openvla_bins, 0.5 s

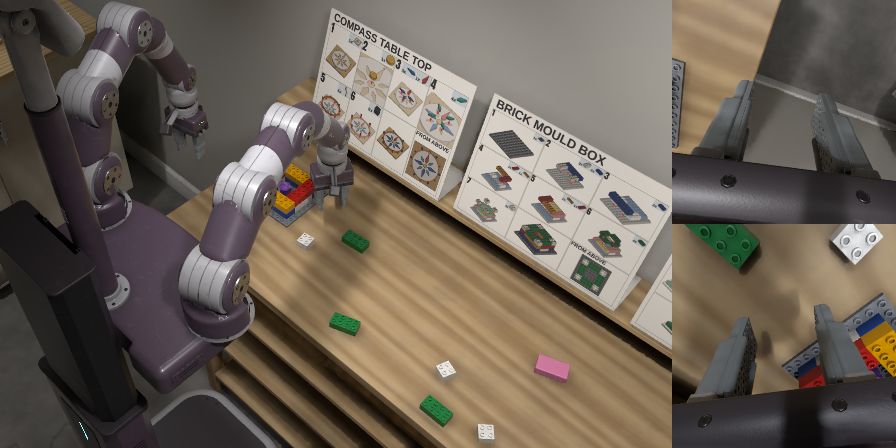R -12 -54 1862, -2 65 76, -97 18 -18, 48. L -365 -190 1920, -2 67 74, -85 -41 34, 48. Base. Camera 1448, 2 -66 -75

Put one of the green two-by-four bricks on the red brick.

160 150 109 128 81 74 130 128 128 128 128 128 128 132 128 128 128
